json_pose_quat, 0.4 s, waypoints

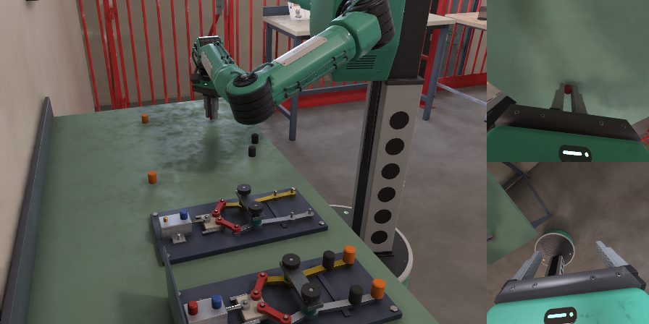R 456 -323 1143, -1 0 -100, -9 -100 0, 110. L 497 91 883, 0 0 -100, 80 -60 0, 14. Base. Camera 471 1393 1397, -5 -88 -47, -100 6 0
{"right": {"position": [0.456, -0.323, 1.143], "rotation": [0.001, -0.999, 0.045, 0.003], "gripper": 0.110}, "left": {"position": [0.497, 0.091, 0.883], "rotation": [0.000, -0.893, -0.449, 0.000], "gripper": 0.014}, "base": [0.000, 0.000, 0.000]}

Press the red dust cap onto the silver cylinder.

{"left": {"position": [0.505, 0.147, 0.947], "gripper": 0.000}}
